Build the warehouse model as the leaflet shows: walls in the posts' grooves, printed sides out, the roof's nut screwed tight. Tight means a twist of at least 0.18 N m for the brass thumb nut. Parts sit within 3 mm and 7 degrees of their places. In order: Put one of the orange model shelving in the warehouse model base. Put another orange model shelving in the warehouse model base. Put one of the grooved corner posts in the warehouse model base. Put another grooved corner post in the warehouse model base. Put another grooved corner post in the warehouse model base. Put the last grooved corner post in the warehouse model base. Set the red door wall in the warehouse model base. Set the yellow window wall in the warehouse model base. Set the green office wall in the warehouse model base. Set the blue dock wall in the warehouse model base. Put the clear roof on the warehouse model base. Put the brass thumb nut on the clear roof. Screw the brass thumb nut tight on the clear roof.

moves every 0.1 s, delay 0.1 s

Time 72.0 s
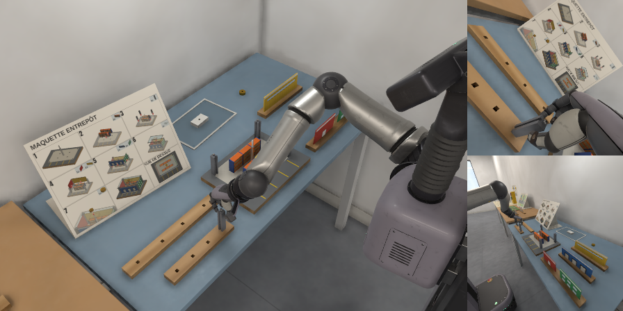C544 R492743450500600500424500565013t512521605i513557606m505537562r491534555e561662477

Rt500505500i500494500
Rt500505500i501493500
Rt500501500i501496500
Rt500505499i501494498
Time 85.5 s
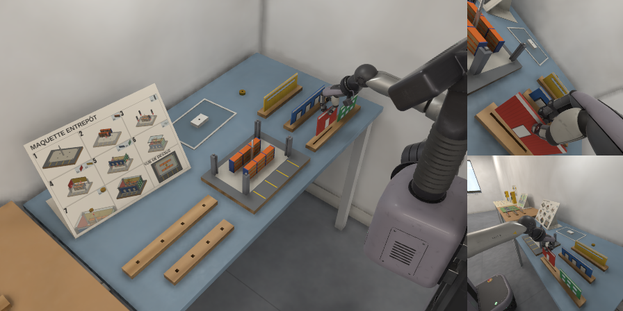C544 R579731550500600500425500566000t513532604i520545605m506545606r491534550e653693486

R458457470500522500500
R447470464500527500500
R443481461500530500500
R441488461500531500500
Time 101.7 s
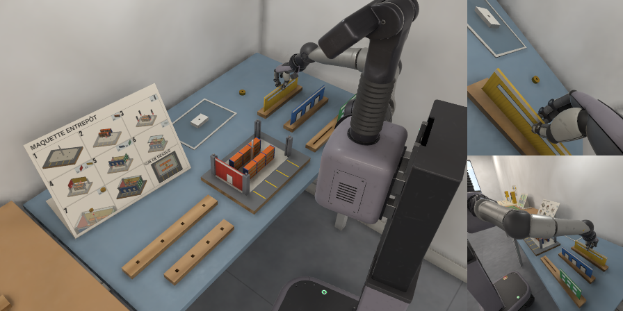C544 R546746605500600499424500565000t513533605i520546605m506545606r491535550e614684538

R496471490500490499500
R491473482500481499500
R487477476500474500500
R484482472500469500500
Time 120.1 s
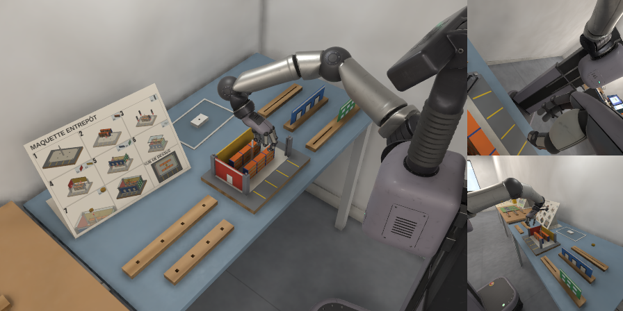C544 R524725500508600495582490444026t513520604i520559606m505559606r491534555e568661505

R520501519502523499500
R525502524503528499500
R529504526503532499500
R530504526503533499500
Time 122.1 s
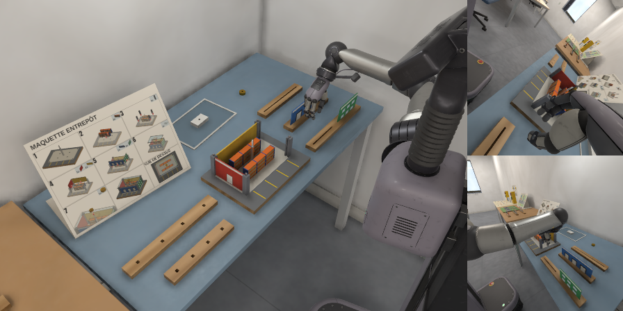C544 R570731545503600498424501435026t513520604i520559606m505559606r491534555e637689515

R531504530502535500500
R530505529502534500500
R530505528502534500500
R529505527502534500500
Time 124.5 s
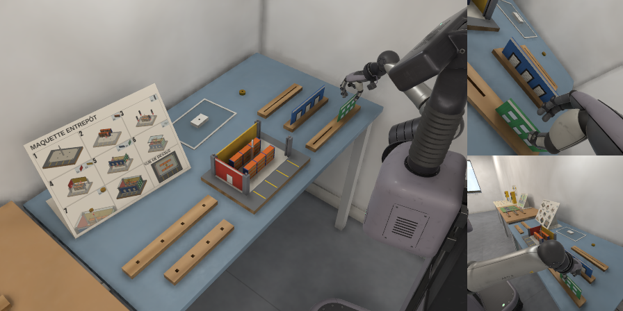C544 R605741580500600500424501565026t513520604i520559606m505559606r491534555e652707499

R498499500
hold
hold
hold
R500507499t500505500i500494500m500494500
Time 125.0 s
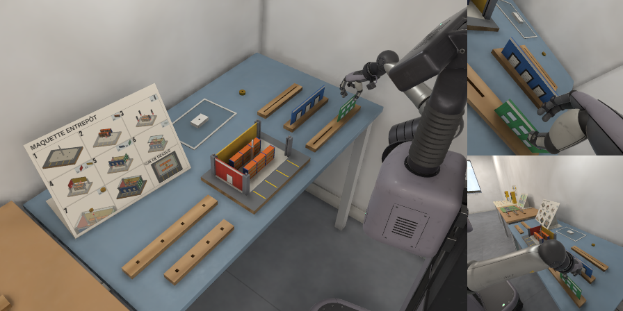C544 R605741580500600500424501565026t513520604i520559606m505559606r491534555e652707499

R500514499
R500518499t500505500i500494499m500494499
R500516499t500504500i500494499m500494499
R500511499t500504500i500495500m500495500
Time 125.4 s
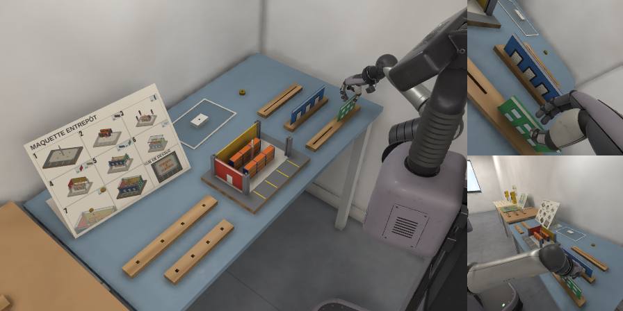C544 R605745580500600500424501565015t513525604i520552605m505552605r491534555e652708499

R499507499t500504500i500496500m500496500
Rt500504500i500496500m500495500
Rt500504500i500495500m501495500
Rt500504500i500495500m500495500
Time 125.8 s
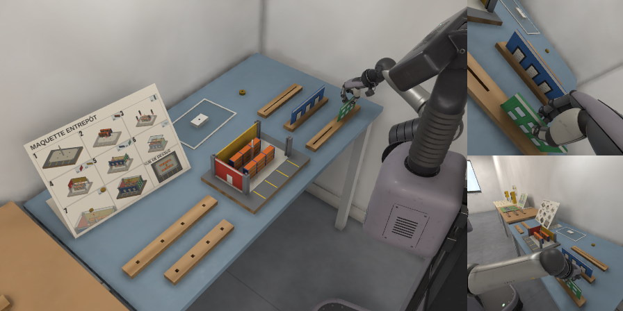C544 R605747580500600500424501565004t513530604i520547605m505546605r491534555e652709498

Rt500502500m500499500
Rt500505498i499499499m500498498
R500499499t501506498r500500498
R500493499t501508498i499498499m500496499e498502500
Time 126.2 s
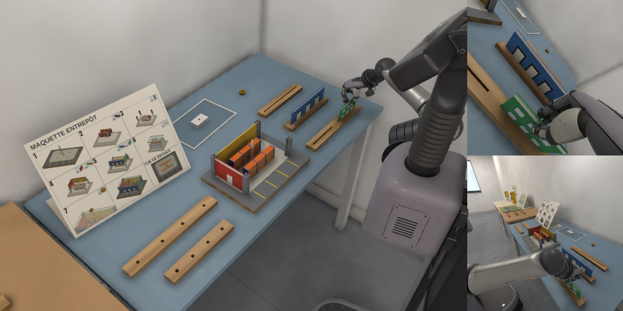C544 R605747580500600500424501565001t513531605i520545605m505545605r491534555e652709498

R499485499t500507498i499497499r500500498
R494475497500497500500t500506498i499496499r500500498
R487470492500493500500m499496498r500500498
R473470484500484500500
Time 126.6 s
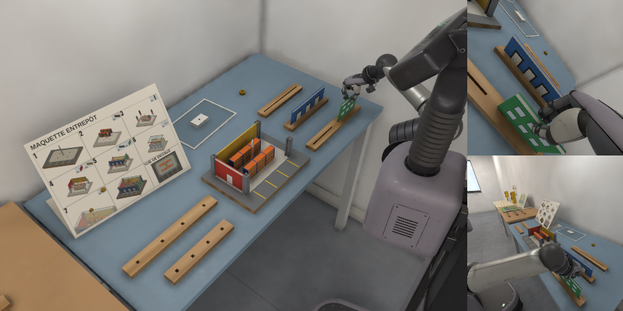C544 R604743580500600500423500564000t513531604i520545605m506544606r491534552e652708498

R461473476500475500500r500501498
R452477470500469500500e490492513
R447479468500467500500e486491516
R445480466500466500500
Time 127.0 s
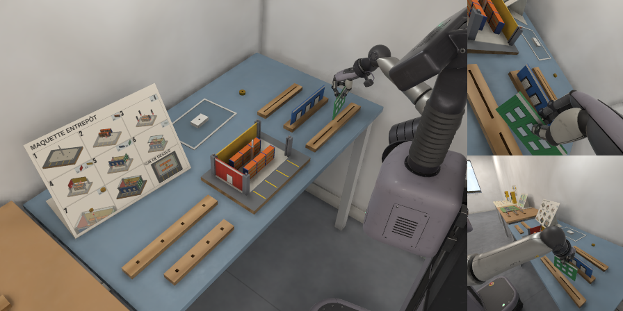C544 R592734572500600500409500541000t513531604i520544605m505544606r491535550e651705501

R445481466500466500500
R446482465500466500500
R446482465499467500500
R447482465499467500500
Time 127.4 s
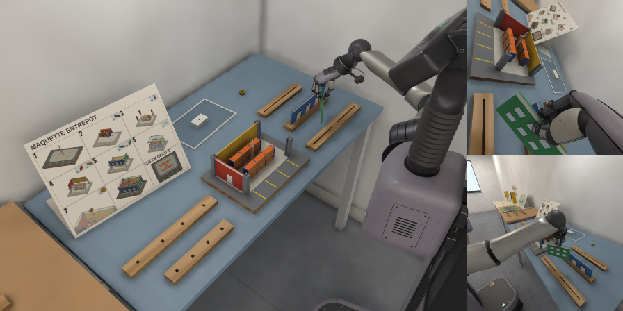C544 R571727560501600500400501498000t513531604i520544605m505544606r491535550e643697509

R447481465499467501500
R448483466500466501500
R448483467500466501500
R448483468500467500500
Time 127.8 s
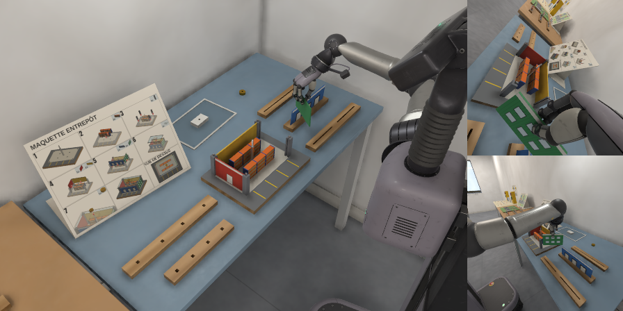C544 R556722550501600500407501464000t513531604i520544605m505544606r491535550e637687515

R448483469500468500500
R451487471500470500500
R457494475500474501500
R470505482499482501500
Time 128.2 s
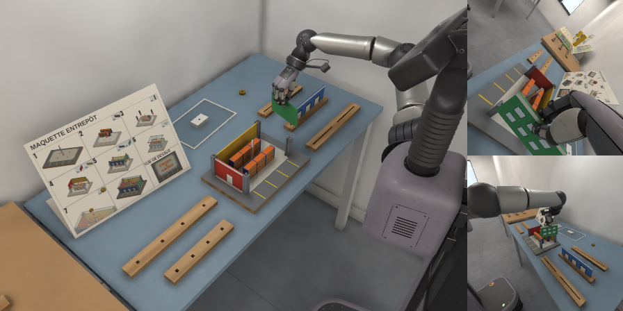C544 R540717540501600501426501433000t513531604i520544605m505544606r491535550e619667519

R483513489499490501500
R493512495
hold
hold
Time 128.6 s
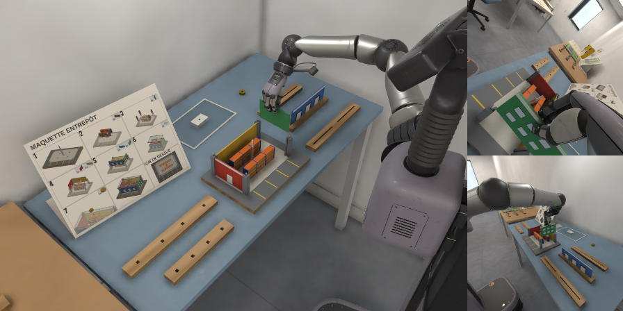C544 R533721537500600500435500424000t513531604i520544605m505544606r491535550e609664520

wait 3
R501499499
hold
hold
R502500498499497502500
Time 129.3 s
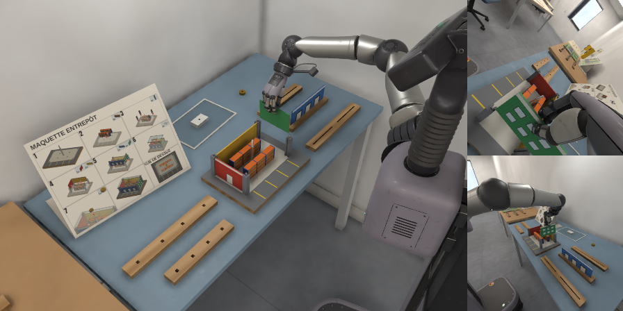C544 R534721537500600500435500424000t513531604i520544605m505544606r491535550e609664520

R503501497497495504500i500498499r500500499
R503504497497495504500
R502505498
R500505498
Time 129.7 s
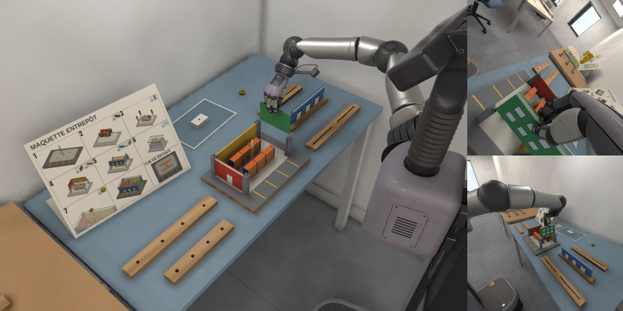C544 R534722536497600497438496422000t513531604i520545605m505544606r491535549e609665520

R500504499
hold
hold
hold
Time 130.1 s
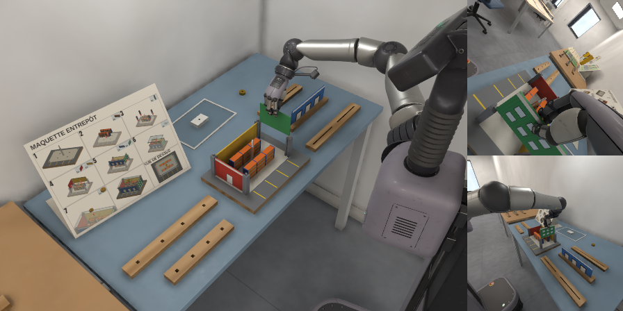C544 R534724536496600497438495421000t513531604i520545605m505544606r491535549e609666520

hold
R499499498501500501500
hold
R499499498501499502500
R500499499
hold
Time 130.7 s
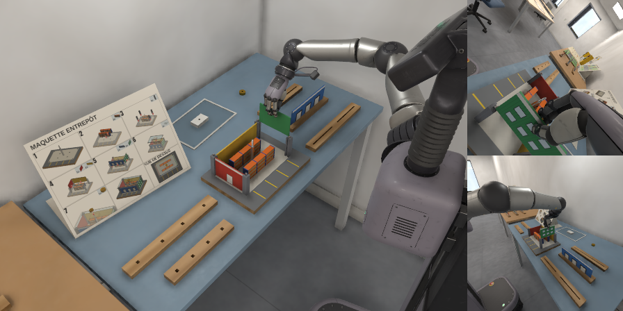C544 R534724536495600498439495421000t513531604i520545605m505544606r491535549e609666520

R500499499500500500500
hold
hold
R500501499
hold
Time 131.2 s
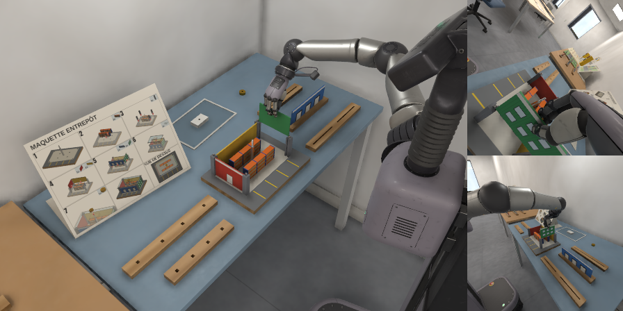C544 R534724536495600498439495421000t513531604i520545605m505544606r491535549e609666520

R500502499
R500502499
R500502499
R500502499
